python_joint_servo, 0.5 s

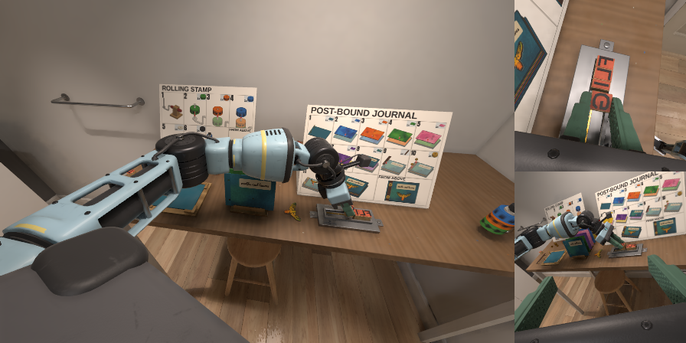R joints 30 49 63 143 -60 87 12, 295 -319 319, 62 73 -28, 71 -68 -21, 110. L joints 108 20 -88 78 -90 54 -14, 612 -18 47, 20 -53 -82, -93 -36 0, 23. Torso joints 408. Base. Head 30 40. Camera 186 43 466, 67 38 -64, 50 -87 0
right.servo_j([0.527, 0.847, 1.094, 2.498, -1.051, 1.522, 0.213])
right.gripper.move(0.110)
left.servo_j([1.881, 0.348, -1.528, 1.361, -1.571, 0.940, -0.237])
left.gripper.move(0.023)
torso.move(0.408)
base.move(0.000, 0.000, 0.000)
head.move(0.524, 0.695)

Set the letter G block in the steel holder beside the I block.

left.servo_j([1.871, 0.326, -1.529, 1.328, -1.571, 0.934, -0.251])
left.gripper.move(0.000)
head.move(0.523, 0.696)
